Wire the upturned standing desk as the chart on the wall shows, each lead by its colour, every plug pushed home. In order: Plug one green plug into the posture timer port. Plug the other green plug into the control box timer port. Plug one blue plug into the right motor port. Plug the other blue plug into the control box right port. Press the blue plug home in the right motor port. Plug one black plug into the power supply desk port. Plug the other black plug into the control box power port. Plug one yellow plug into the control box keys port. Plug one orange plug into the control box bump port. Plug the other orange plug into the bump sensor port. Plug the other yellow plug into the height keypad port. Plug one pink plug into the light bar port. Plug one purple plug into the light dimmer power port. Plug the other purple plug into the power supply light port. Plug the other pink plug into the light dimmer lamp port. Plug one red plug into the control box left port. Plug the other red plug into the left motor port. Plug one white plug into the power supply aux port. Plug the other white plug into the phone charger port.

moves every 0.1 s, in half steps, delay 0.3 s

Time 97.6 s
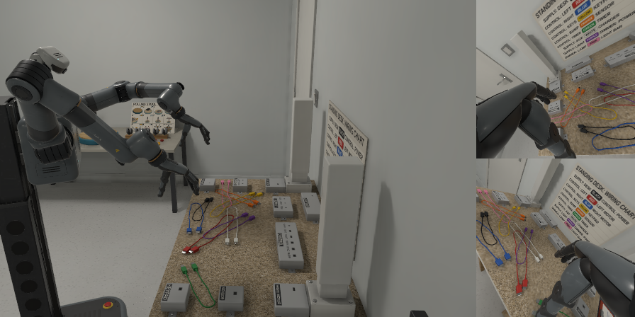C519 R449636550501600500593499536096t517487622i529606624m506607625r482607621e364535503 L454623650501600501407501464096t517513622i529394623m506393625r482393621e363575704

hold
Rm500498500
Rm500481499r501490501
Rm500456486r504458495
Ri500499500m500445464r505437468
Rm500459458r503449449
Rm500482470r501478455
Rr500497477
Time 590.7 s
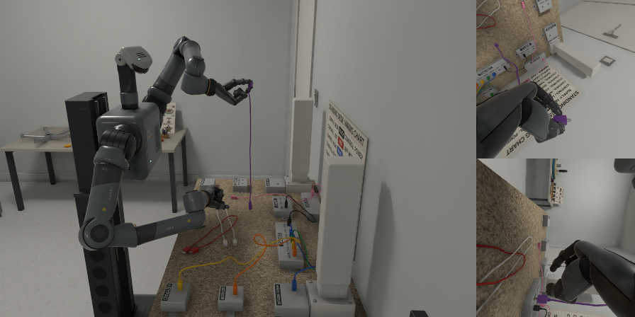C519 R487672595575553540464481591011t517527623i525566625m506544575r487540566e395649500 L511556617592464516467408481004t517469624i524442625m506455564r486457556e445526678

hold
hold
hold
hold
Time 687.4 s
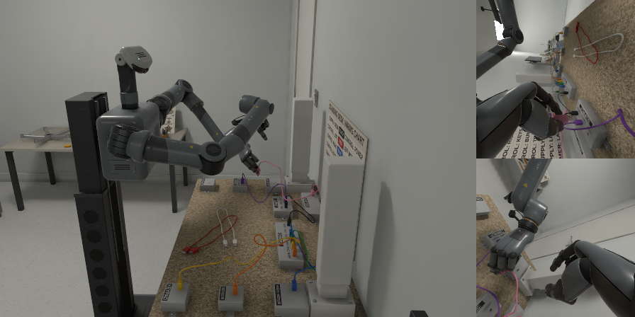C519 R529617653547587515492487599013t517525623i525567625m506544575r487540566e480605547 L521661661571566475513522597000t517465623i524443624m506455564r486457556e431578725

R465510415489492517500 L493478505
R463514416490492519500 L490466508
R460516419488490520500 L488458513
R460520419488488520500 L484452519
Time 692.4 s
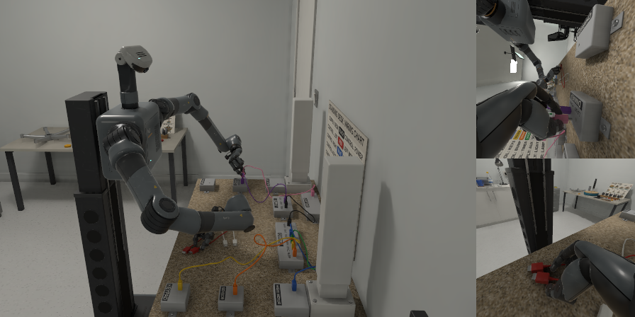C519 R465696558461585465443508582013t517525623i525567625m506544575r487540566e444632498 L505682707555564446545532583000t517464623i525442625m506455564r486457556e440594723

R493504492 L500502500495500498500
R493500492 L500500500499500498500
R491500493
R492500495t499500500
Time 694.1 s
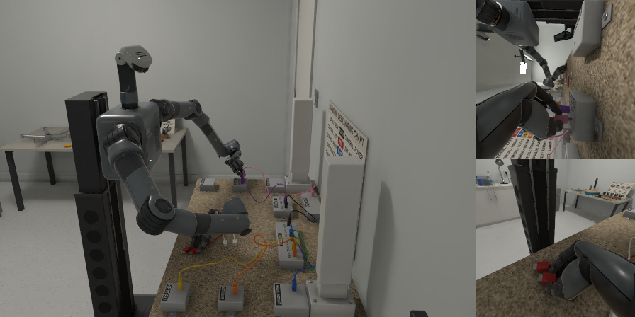C519 R462697556461585464443508582008t517527624i525560626m506544575r487540566e442631496 L504685707557556440546539580000t517464623i525442625m506455564r486457556e442602721

Rt502522493i498482492m500500497r500500497
R498502501m500500497r500500497 Lt505479492i498522490
Rm500500497r500500497 L502506499t507471486i498530484
Rm500500497r500500497 L502508499t507470486i498531483
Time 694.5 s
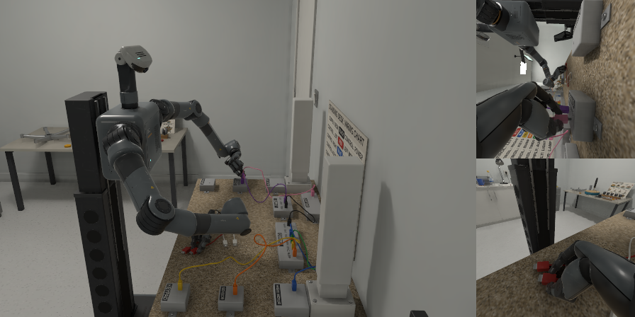C519 R462697555461585464443508582006t516528624i524558625m506544572r487540564e442631496 L504685707557556440546539580000t517464623i525442625m506455564r486457556e442602721

L503510501t507470486
Rt504521494m500500497r500501497 L503512501
L504512500
Rm500500497 L505514502
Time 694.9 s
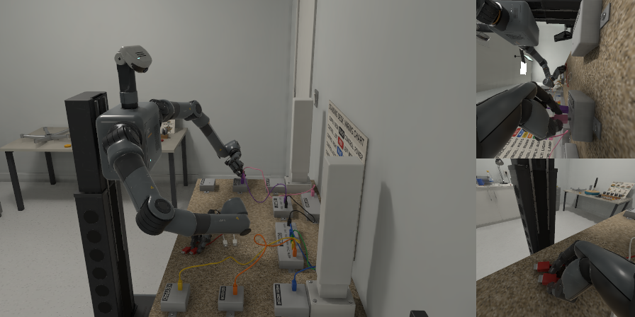C519 R462697555461585464443508582006t515529623i524558625m506544569r487540560e442631496 L504686707557556440546539580000t516463623i524442625m506455564r486457556e442603721

Rr500501499 L505516502
L505516502
Rm500501499r500501499 L506518504
L507516506
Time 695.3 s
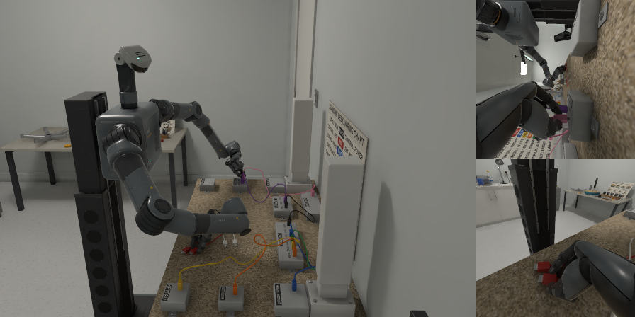C519 R462697555461585464443508582006t515529624i524558625m506544565r487541557e442631496 L505686707557556440546539580000t515462622i525442625m506455564r486457556e443605721

L508516503
L508518503
L508518503t506472486
hold
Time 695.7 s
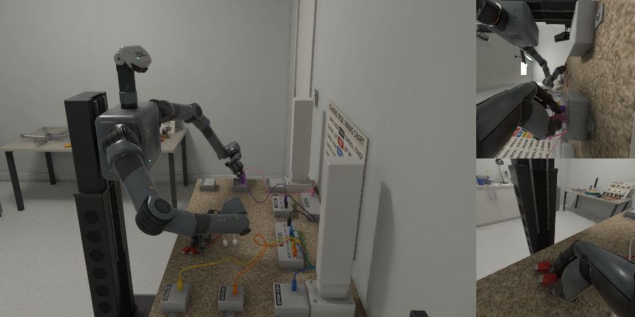C519 R461697555461585465443508582006t515529623i524558625m506545564r486542556e442631496 L505687708557555439546539580000t515461622i525441625m506455564r486457556e443606720

Rt506521493
hold
hold
L507512502
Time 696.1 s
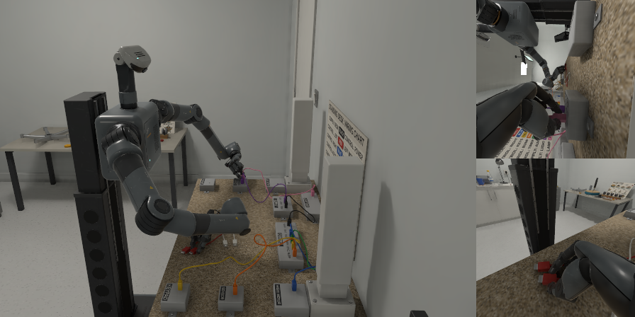C519 R461697555461585465443508582006t515529623i524558625m506545564r486543556e442631496 L505688708557555439546539580000t513459621i525440625m506455564r486457556e443607720

L504508500
L504506500
L504506499
hold
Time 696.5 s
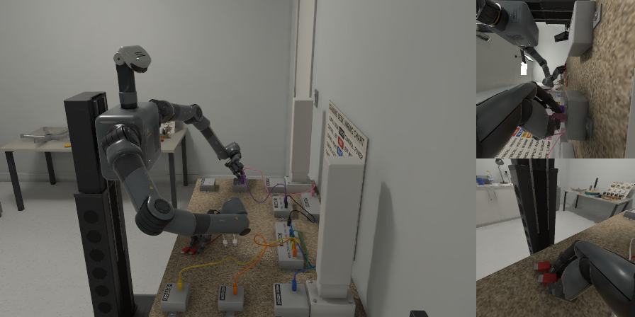C519 R461697555461585465443508582006t516529623i525558625m506545564r486543556e442631496 L505688708557556440546540580000t513459621i525440625m506455564r486457556e443607720

hold
L504502499t506480491i498526488
L502500499t502493498i499509497
Lt500501500i500499500
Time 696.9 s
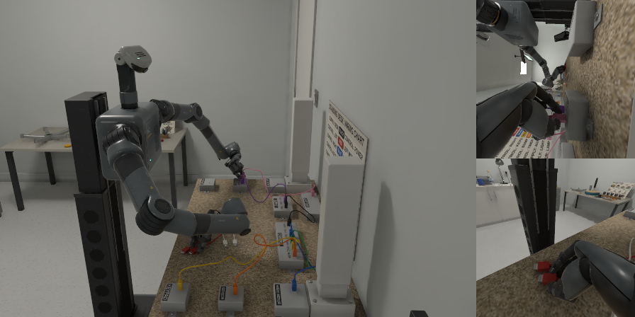C519 R462697555461585465443508582006t516529623i525558625m506545564r486543556e442631496 L504688708557556440546539580000t513459621i525440625m506455564r486457556e443606720

Li500499500
Lt500501500i500499500
Lt500502500i500498500
L501500497t501507500i501496499m500500502r500501502
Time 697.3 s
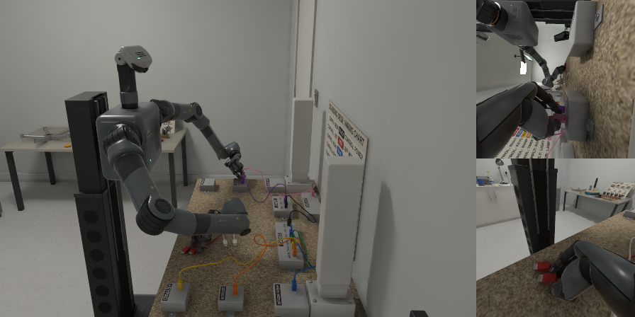C519 R462697555461585464443508582006t517529623i525558625m506545564r486543556e442631496 L504688708557556440546539580000t513461622i525439625m506455564r486457556e443605720

Lt503509501m500501505r500501505
Li500499500m500500506r500501505
R500500500 Lt503504501m500500506r500501506
R500488500 L500498500m500500506r500501505
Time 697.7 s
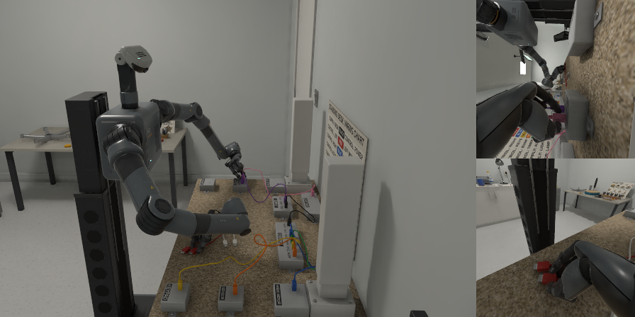C519 R462697555461585464443508582006t517529623i525559625m506545564r486543556e442631496 L505688707557556440546539580004t513466622i525435625m506455565r487458558e443605720

R502470499t504518495i498484494 L498494501t501501501i500501500r500501504
R502450499t504512497i499489496 L491494505m500500503
R502438499500498500500t504510498i499491497 L482494509r500500501
R502428499506498498500e498482484 L473492515
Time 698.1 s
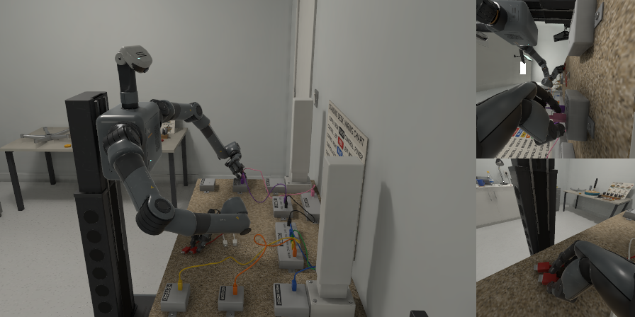C519 R462696555461585465443508582006t516529623i525559625m506545564r486543556e442631495 L505688707557556440546539580009t516471623i525435625m506456572r487459564e443605721

R504422499513496495500 L467486519e483474511
R504422499521494492500t503512497i499490496 L459478516501498502500
R506424498528490489500t503514496i499488495 L457472510
R506434498532488488500t503516496i499486495 L458468501503496503500
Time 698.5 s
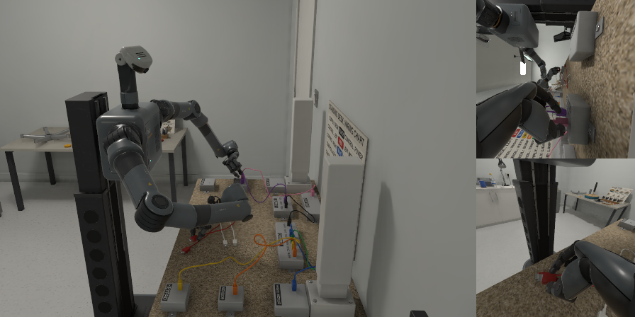C519 R462684555462586466442507581007t517529624i525559625m506545564r486543556e442627492 L501686709557556440546538580010t516472624i525435625m506456575r487460566e440603722

R504444499531488486500t503517495i498484494 L458466492504494505500
R503452497530490484500t504519494i499482493 L464462484506492504500
R504456494530490482500t503512497i499487496 L469460475507490506500
R504460494529488480500t503509498i499490497 L474460467507490508500
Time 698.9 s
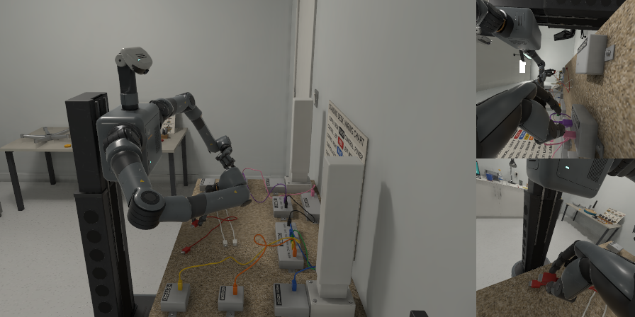C519 R464667555473595483436496577006t517530624i525560625m506545564r486543556e438621486 L492680712558558443542538582010t517472624i525435625m506456575r487460566e433593726

R503464497529488480500 L477464464507488508500
R503468497529488480500 L482466460508486510500
R501468497528488478500 L483466457510486509500
R501470497526488477500 L486466452511484511500
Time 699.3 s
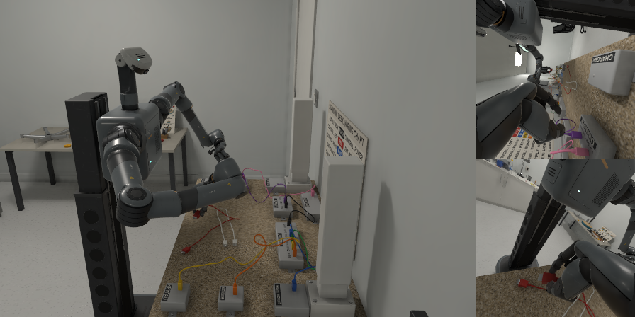C519 R465658555488599503429489569006t517529624i525560625m506545564r486543556e432616482 L485672706559564451534535587010t517472624i525435625m506456575r487460566e421581728

R500472496526488477500 L489468450511484511500
R501474497525488475500 L492472447511484511500
R501474497524488474500 L494472446510484509500
R501476497522488474500 L496476450510484509500
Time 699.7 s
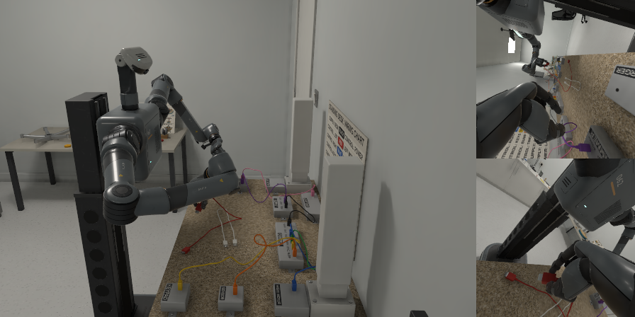C519 R467651555503597522421489560007t517529624i525560625m506545564r486543556e424613478 L482665697559572464521530593010t517472624i525435625m506456575r487460566e407572726

R500476496522488474500 L495480455510484509500
R500478496522488472500 L498484460507486508500
R501478497520488473500 L500488468507490506500
R502478499519488471500 L501490476504494505500
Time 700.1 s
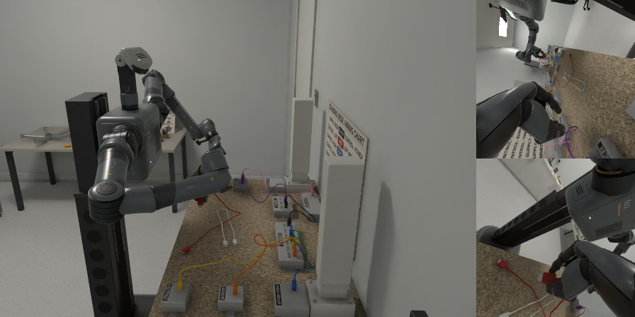C519 R468646555519590540414495551007t517529624i525560625m506545564r486543556e416611476 L481660686558579477507523597010t517472624i525435625m506456575r487460566e397566723

R502478499519488471500 L501494485503494503500
R499480498519488471500 L499498492
R499480498516488470500
R501480497516488468500
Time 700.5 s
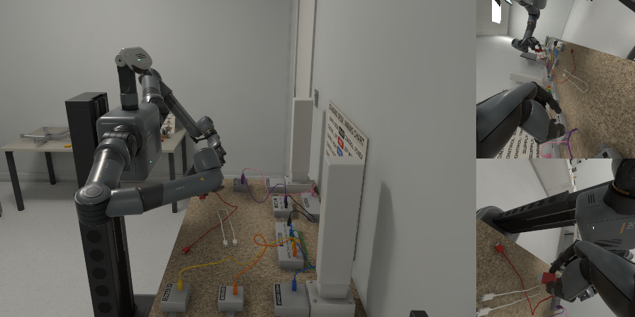C519 R469641555533577555410507543007t517529624i525560625m506545564r486543556e407612475 L480657679555582485499518598010t517472624i525435625m506456575r487460566e394563721

R502480499516488468500 L500500500
R502482499514486469500
R502482499514486469500
R502482499514488469500
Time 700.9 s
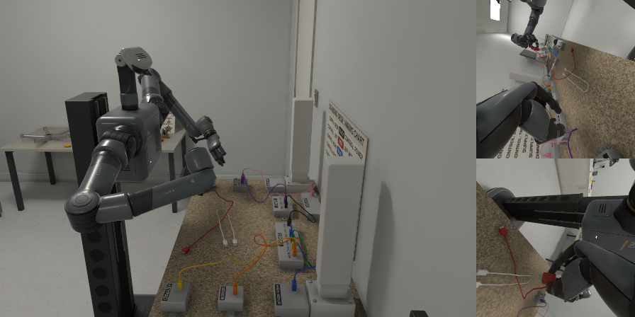C519 R469636555543561567410523537007t517529624i525560625m506545564r486543556e400618477 L480657679555582486498518598010t517472624i525435625m506456575r487460566e393563721

R502482499513490467500
R502480499510488466500
R502480499510488466500
R504480500509488469500t501510497
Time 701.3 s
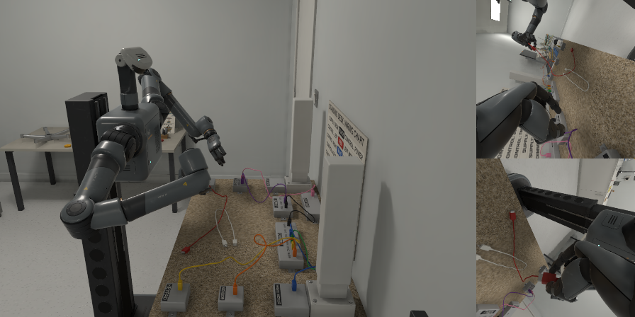C519 R470631556549542576414541532007t517529624i525560625m506545564r486543556e395625480 L480657679555582486498518598010t517472624i525435625m506456575r487460566e393563721

R503482501509488469500
R503482501509488467500
R503482501508490465500
R503480501506490466500
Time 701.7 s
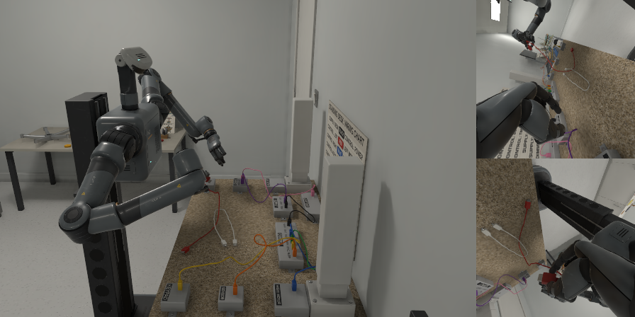C519 R471627556550526582423557529007t517529624i525560625m506545564r486543556e391631484 L480657679555582486498518598010t517472624i525435625m506456575r487460566e393563721

R503480501507488467500
R504480500507488467500
R504480500505490468500
R504478500504490466500
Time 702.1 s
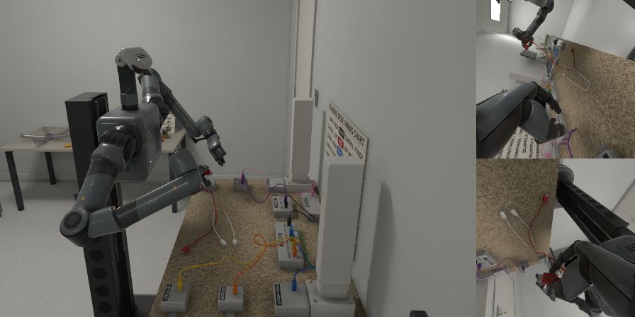C519 R472621557547507588439575526006t516529623i525560625m506545564r486543556e390636488 L480657679555582486498518598010t517472624i525435625m506456575r487460566e393563721

R505478502504490466500
R505478502502490467500
R504476500503490469500
R504474500503490469500
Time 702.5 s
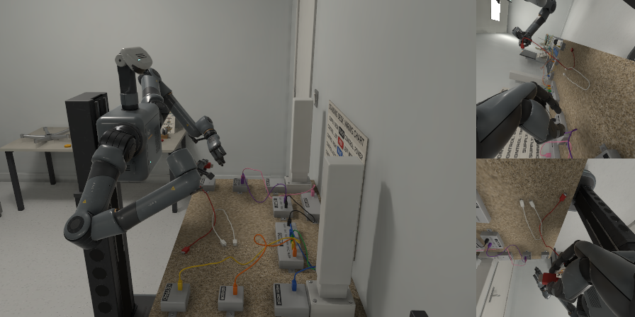C519 R473616557539493592458587524006t516530623i525560625m506545564r486543556e390641491 L480657679555582486498518598010t517472624i525435625m506456575r487460566e393563721

R504474500502490467500
R504472500502490467500
R505468502501490470500
R505462502501490470500
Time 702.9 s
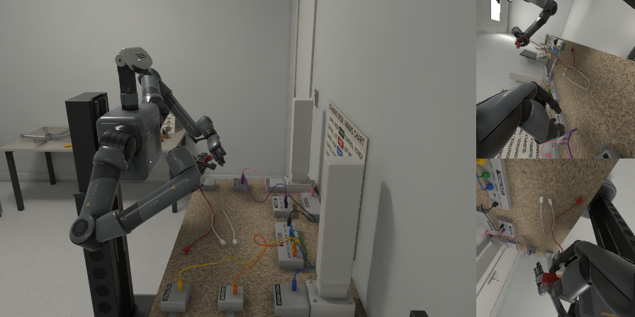C519 R474610558529484594478595523006t516530623i525560625m506545564r486543556e393644493 L480657679555582486498518598010t517472624i525435625m506456575r487460566e393563721

R505458502500490468500
R505448502499490470500t503509498i499489496
R506438504500490472500
R504428505501494480500
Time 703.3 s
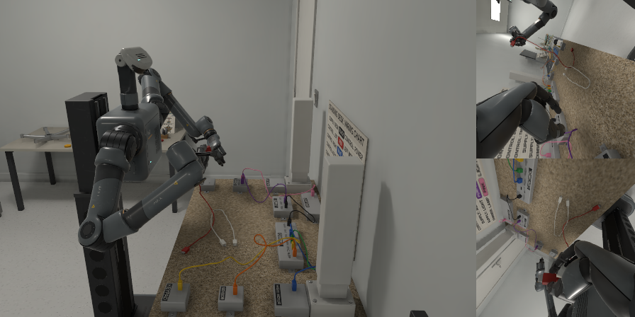C519 R474602558517478596499597523006t516530623i525560625m506545564r486543556e399646494 L480657679555582486498518598010t517472624i525435625m506456575r487460566e393563721

R502422506500498489500
R500418504
R498418501
R500424500t503512497i499488495
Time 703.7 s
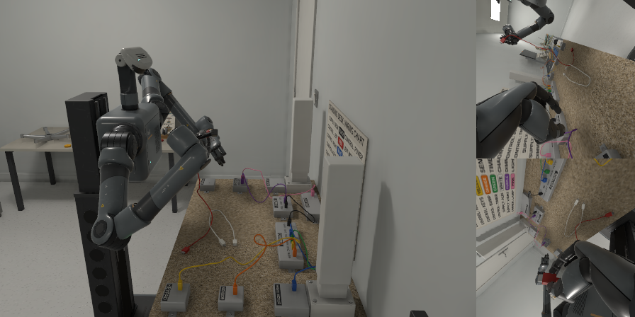C519 R475588559507476597515596522006t516529623i525559625m506545564r486543556e409643492 L480657679555582486498518598010t517472624i525435625m506456575r487460566e393563721

R501432502t504514497i499486495
R501446502t503512497i499488495
R500462500t503510498i499490497
R499480498
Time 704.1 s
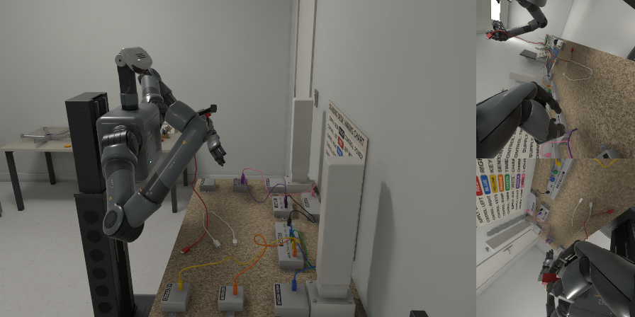C519 R475571559507477597516596522006t516529623i525559625m506545564r486543556e421632486 L480657679555582486498518598010t517472624i525435625m506456575r487460566e393563721

hold
Ri499489496
R500500500
hold
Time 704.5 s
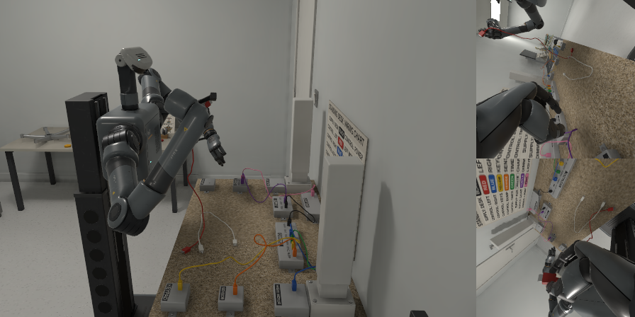C519 R475564560507476597516596522006t517529624i525560625m506545564r486543556e426626484 L480657679555582486498518598010t517472624i525435625m506456575r487460566e393563721

hold
hold
hold
hold
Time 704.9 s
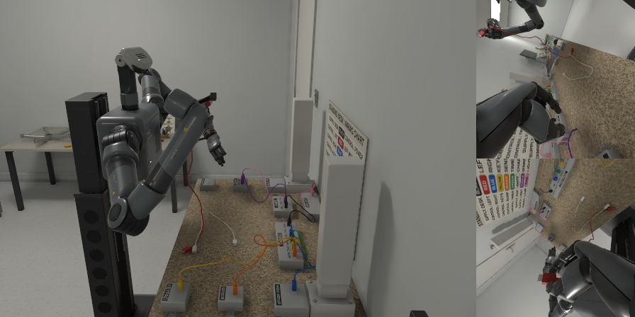C519 R475564559507476597516596522007t517529624i525559625m506545564r486543556e426626484 L480657679555582486498518598010t517472624i525435625m506456575r487460566e393563721

hold
hold
hold
hold
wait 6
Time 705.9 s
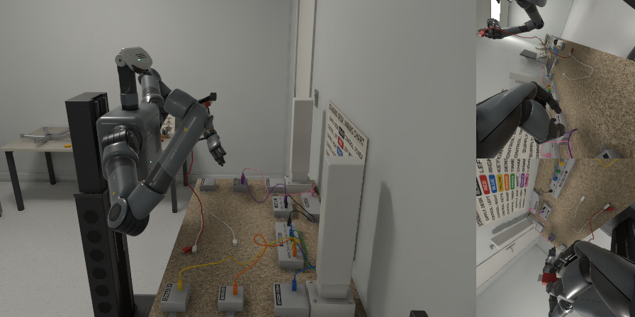C519 R475564559507476597516596522007t517529624i525559625m506545564r486543556e426626484 L480657679555582486498518598010t517472624i525435625m506456575r487460566e393563721

R504496500
R510492498
R516488496
R518484497
R521480498
R523478498
R524478495
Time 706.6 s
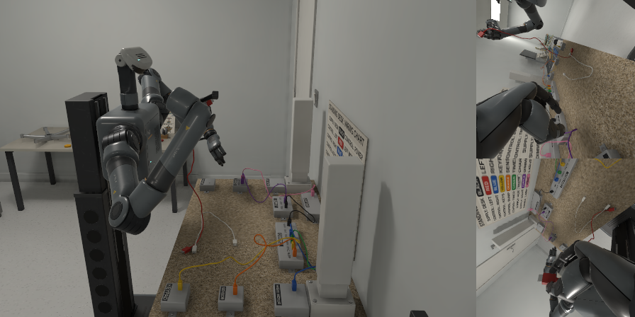C519 R477563559507476597516596522007t517529624i525559625m506545564r486543556e427624483 L480657679555582486498518598010t517472624i525435625m506456575r487460566e393563721

R526478494
R526478494
R526480496
R526480496
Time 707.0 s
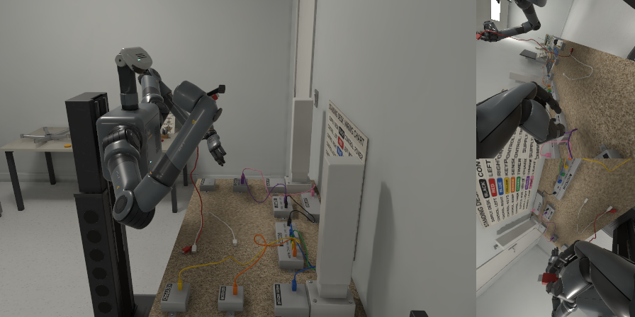C519 R481559559507476597516596522007t517529624i525559625m506545564r486543556e431619482 L480657679555582486498518598010t517472624i525435625m506456575r487460566e393563721

R526480496
R526480494
R526480494
R526478494
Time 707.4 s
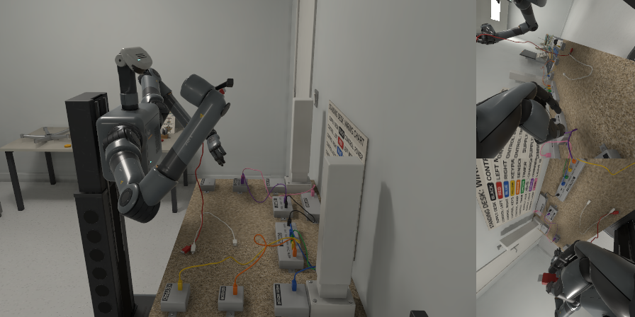C519 R488554557507476597516596522007t517529624i525559625m506545564r486543556e435614482 L480657679555582486498518598010t517472624i525435625m506456575r487460566e393563721

R524478495
R522480496
R522480496
R520480497
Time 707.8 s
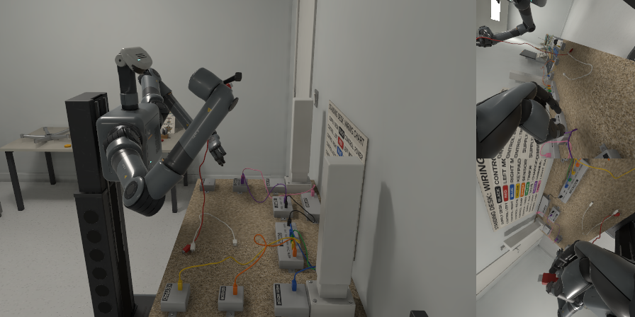C519 R493549556507476597516596522007t517529624i525559625m506545564r486543556e439609483 L480657679555582486498518598010t517472624i525435625m506456575r487460566e393563721

R516484498
R512486498
R510486498
R506488498
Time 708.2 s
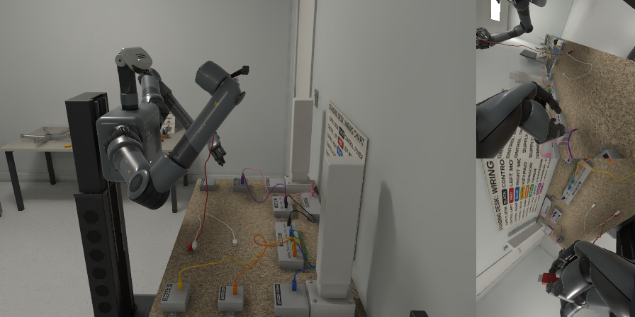C519 R498545555507476597516596522007t517529624i525559625m506545564r486543556e442604483 L480657679555582486498518598010t517472624i525435625m506456575r487460566e393563721

R502492499
hold
R500498500
hold
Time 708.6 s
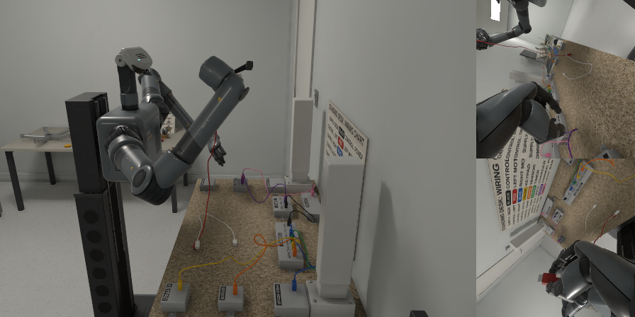C519 R500542555507476597516596522007t517529624i525559625m506545564r486543556e444602484 L480657679555582486498518598010t517472624i525435625m506456575r487460566e393563721

hold
hold
hold
hold
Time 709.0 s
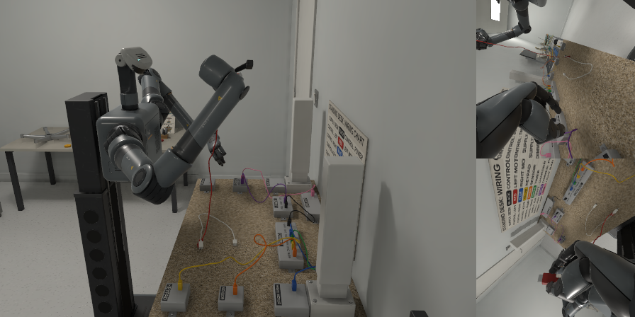C519 R500542555507476597516596522007t517529624i525559625m506545564r486543556e445601484 L480657679555582486498518598010t517472624i525435625m506456575r487460566e393563721

hold
hold
hold
hold
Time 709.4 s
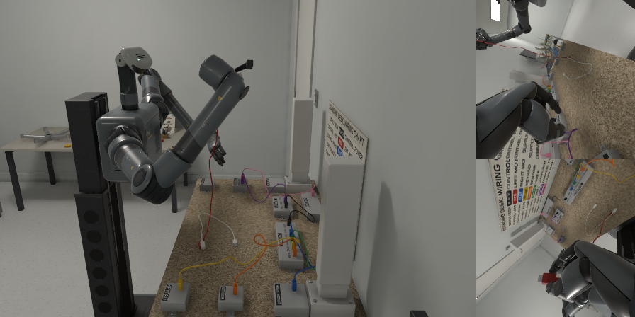C519 R500542555507476597516596522007t517529624i525559625m506545564r486543556e445601484 L480657679555582486498518598010t517472624i525435625m506456575r487460566e393563721

hold
hold
hold
hold
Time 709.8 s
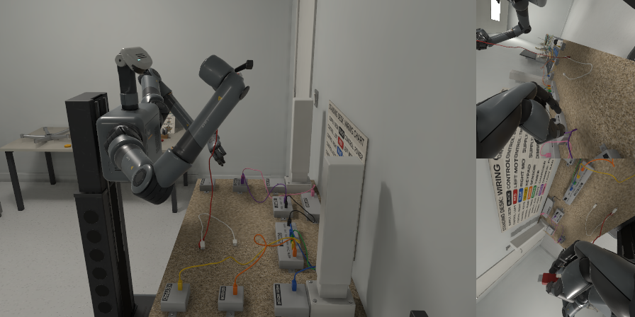C519 R500542555507476597516596522007t517529624i525559625m506545564r486543556e445601484 L480657679555582486498518598010t517472624i525435625m506456575r487460566e393563721

R491504499
R480510499500498500500
R467516498499496498500
R456518498499494498500
R449518496500490500500t503511497
R445516496500488500500t503513496i499488495
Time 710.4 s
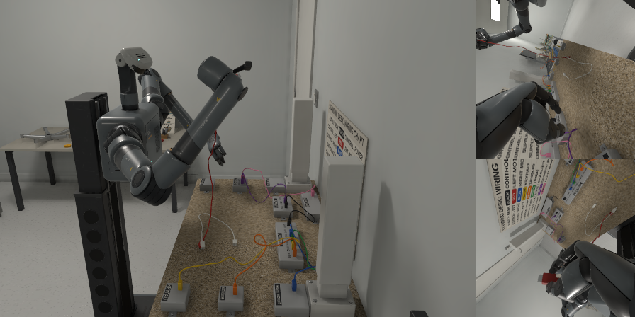C519 R499542555507476597516596522007t517529624i525559625m506545564r486543556e443602484 L480657679555582486498518598010t517472624i525435625m506456575r487460566e393563721

R445514496500486500500t504515496i499486495
R445514496500484500500t504517495i499484494
R445512496500484500500t504519494i499482492
R442512494498484501500t503520493i498480491
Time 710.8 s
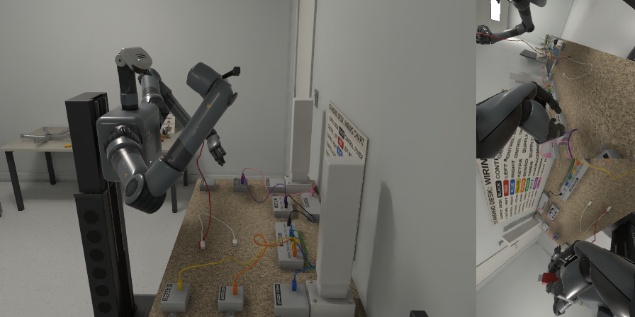C519 R488546554501476597515596523006t517529624i525559625m506545564r486543556e439608482 L480657679555582486498518598010t517472624i525435625m506456575r487460566e393563721

R440510495498484501500
R441508497500484500500t504520494
R441506497500486500500
R440506495500488500500
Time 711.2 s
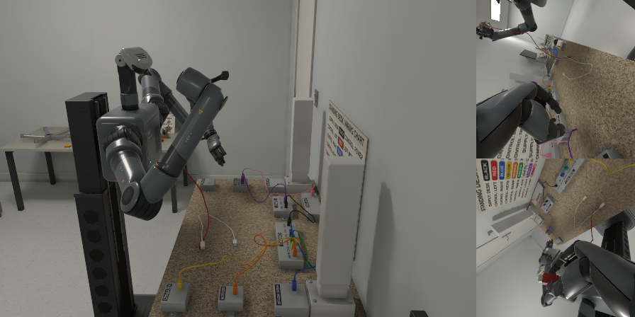C519 R475549553490476597512596525006t516530623i525559625m506545564r486543556e436613482 L480657679555582486498518598010t517472624i525435625m506456575r487460566e393563721

R444506494500490500500t506517495i499483493
R452506493t506519494i498481492
R464504495500496500500t506520494
R473502497t505515496i499486495
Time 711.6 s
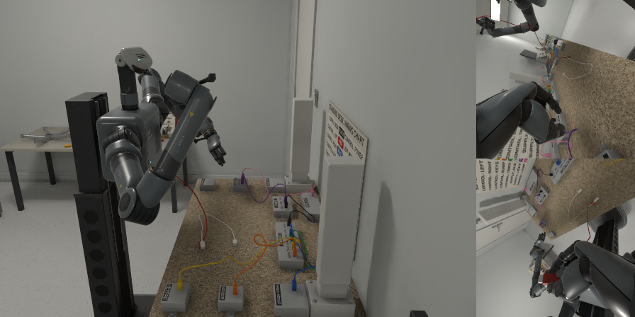C519 R462551553481476595510596526005t515530623i525559625m506545564r486543556e434618483 L480657679555582486498518598010t517472624i525435625m506456575r487460566e393563721

R487502499t505513497i499488496
Rt504509498i499490497
R500500500
hold
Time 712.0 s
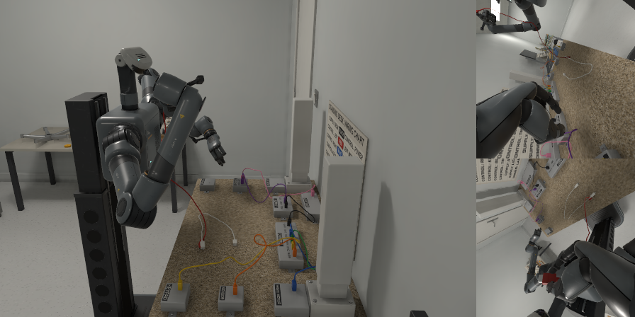C519 R453552552478476595509596526006t516530623i525559625m506545564r486543556e432621483 L480657679555582486498518598010t517472624i525435625m506456575r487460566e393563721

hold
hold
hold
hold
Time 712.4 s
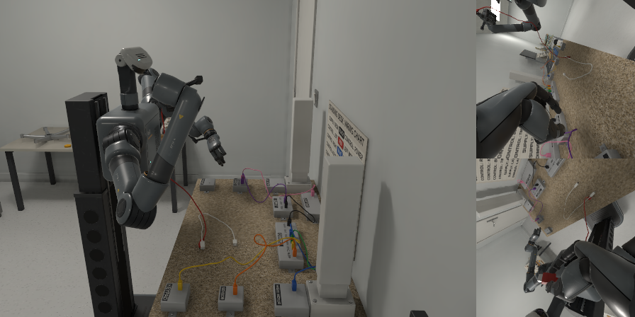C519 R453552552478476595509596526007t518529624i525560625m506545564r486543556e432621483 L480657679555582486498518598010t517472624i525435625m506456575r487460566e393563721

hold
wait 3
Rt501510497
hold
hold
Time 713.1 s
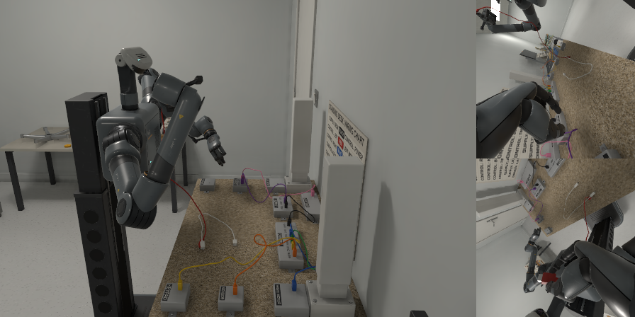C519 R453552552478476595509596526007t518529624i525560625m506545564r486543556e432621483 L480657679555582486498518598010t517472624i525435625m506456575r487460566e393563721

hold
hold
hold
hold
